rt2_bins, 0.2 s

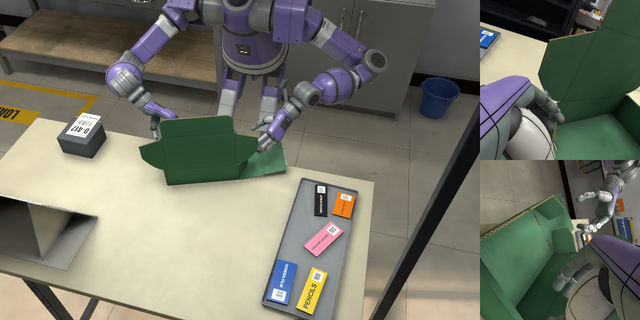R 554 -105 943, 50 20 -84, -45 89 -6, 34, tips 15 22 125, 21 71 125, 4 71 125, -12 72 121. L 432 141 914, 6 -80 -60, -99 -14 9, 56, tips 15 -11 124, 21 -83 125, 4 -83 125, -13 -83 122. Base. Camera 1414 398 1916, -64 -20 -74, -28 96 -2

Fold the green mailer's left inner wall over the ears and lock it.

0 117 148 131 123 142 125 164 128 128 128 128 128 128 128 129 128 128 129 128 123 147 118 126 132 145 54 128 130 128 128 125 128 128 125 128 128 125 128 128 128 128
